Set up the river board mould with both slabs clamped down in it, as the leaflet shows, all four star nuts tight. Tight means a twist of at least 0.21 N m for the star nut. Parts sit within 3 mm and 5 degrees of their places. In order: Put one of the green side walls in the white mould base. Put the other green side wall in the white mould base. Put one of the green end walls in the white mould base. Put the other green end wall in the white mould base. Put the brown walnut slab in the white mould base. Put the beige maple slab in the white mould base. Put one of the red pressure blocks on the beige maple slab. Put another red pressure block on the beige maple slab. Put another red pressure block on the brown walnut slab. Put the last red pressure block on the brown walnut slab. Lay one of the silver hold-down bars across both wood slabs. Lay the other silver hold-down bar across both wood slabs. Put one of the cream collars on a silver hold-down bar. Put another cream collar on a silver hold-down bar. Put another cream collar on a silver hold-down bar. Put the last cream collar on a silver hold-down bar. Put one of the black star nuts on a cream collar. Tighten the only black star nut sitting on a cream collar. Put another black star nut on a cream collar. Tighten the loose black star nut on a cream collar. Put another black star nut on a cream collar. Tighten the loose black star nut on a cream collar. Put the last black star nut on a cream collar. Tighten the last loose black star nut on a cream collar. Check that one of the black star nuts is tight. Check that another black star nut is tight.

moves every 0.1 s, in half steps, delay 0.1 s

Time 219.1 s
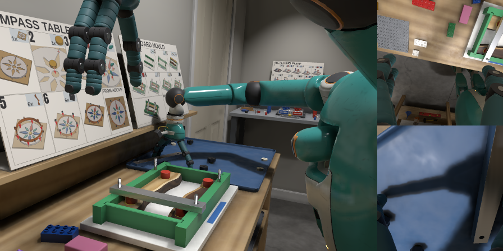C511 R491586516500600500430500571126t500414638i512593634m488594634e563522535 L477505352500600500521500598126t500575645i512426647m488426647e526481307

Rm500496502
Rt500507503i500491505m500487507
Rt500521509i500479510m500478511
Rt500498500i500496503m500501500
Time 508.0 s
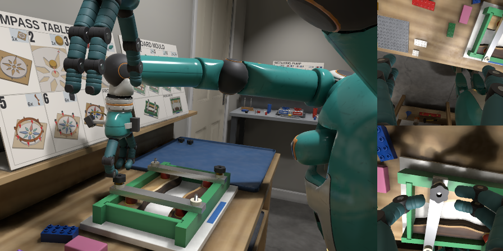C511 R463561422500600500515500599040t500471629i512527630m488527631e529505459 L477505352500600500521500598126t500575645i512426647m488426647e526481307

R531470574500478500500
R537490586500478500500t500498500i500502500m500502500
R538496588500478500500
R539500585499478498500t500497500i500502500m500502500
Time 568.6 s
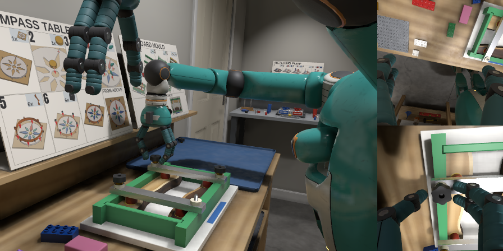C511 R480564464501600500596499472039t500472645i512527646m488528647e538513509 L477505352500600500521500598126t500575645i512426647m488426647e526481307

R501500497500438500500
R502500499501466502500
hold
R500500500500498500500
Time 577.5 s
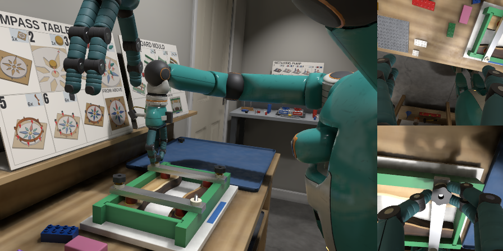C511 R480565463501600500522500598021t500480645i512518646m488519647e538515509 L477505352500600500521500598126t500575645i512426647m488426647e526481307

R500498500500510500500
R500498500500510500500
R502498499500510500500
R500500500500498500500
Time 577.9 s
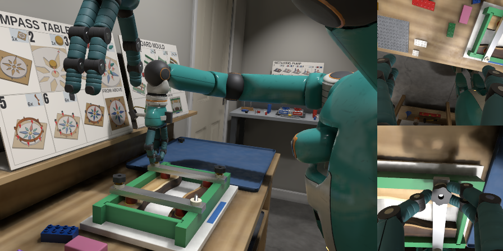C511 R480565463501600500528500596021t500480645i512518646m488519647e538515509 L477505352500600500521500598126t500575645i512426647m488426647e526481307

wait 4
Rt500523489i500484494m500481493
Rt500530483i500478490m500475489
Rt500531483i500477490m500474489
Rt500531483i500476489m500473488
hold
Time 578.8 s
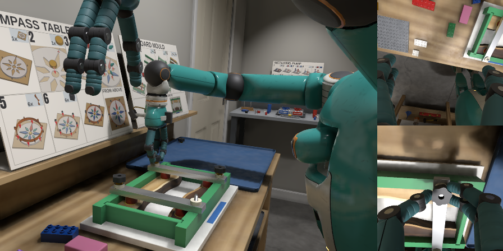C511 R480565463501600500526499596020t500481644i512518646m488518647e538515509 L477505352500600500521500598126t500575645i512426647m488426647e526481307

hold
R500498500500504500500
R500500500500506500500
R500500500500508500500
R500500500500510500500
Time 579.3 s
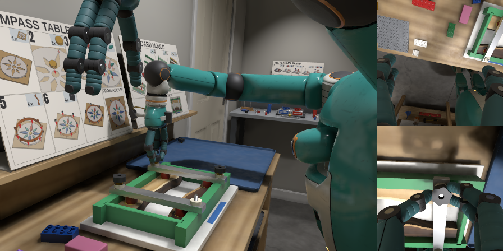C511 R480565463501600501529499596020t500481644i512518646m488518647e538515509 L477505352500600500521500598126t500575645i512426647m488426647e526481307

R500498500498510501500
R500498500498508501500
hold
R500498500500502500500
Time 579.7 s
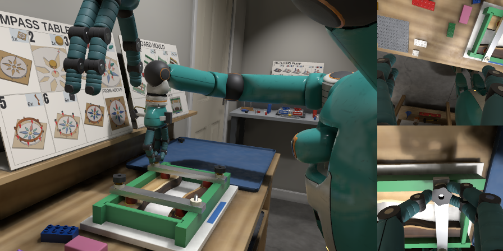C511 R480565463501600500535500594020t500481644i512518646m488518647e538516509 L477505352500600500521500598126t500575645i512426647m488426647e526481307

hold
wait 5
R501498502500504500500
R501498502500508500500
R501498502500508500500
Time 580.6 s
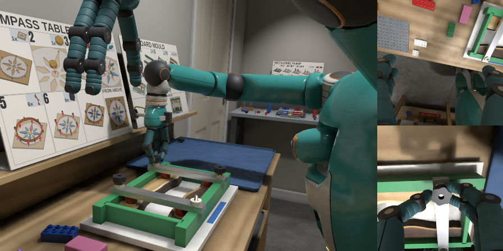C511 R480565463501600500536499593020t500481644i512518646m488518647e538516509 L477505352500600500521500598126t500575645i512426647m488426647e526481307

R501498502500508500500
hold
hold
hold
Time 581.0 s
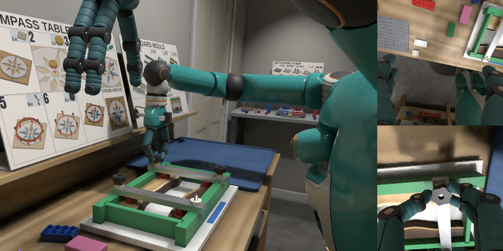C511 R480565463501600500540499592020t500481644i512518646m488518647e538516509 L476505352500600500521500598126t500575645i512426647m488426647e526481307

R500498500500504500500
R500498500500506500500
R501498502500508500500
R501498502500508500500
hold
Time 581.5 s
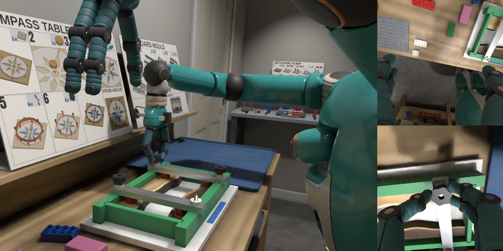C511 R480565463501600501543499590020t500481644i512518646m488518647e538516508 L477505352500600500521500598126t500575645i512426647m488426647e526481307

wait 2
Rt500517493i500488496m500485495
Rt500501500i500499500m500499500
Rt500499500i500501500m500501500
R500498500t500498500i500503500m500503500
Rt500497500i500504500m500504500
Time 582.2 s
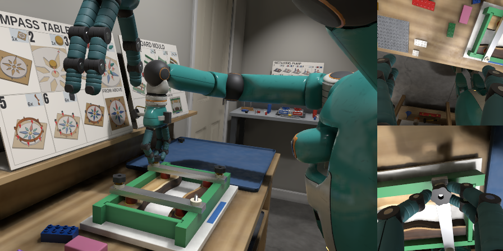C511 R480565463501600501544499590024t500479645i512519646m488520647e538516508 L477505352500600500521500598126t500575645i512426647m488426647e526481307

Rt500494500i500507500m500508500
Rt500493500i500507500
Rt500496500m500504499
hold
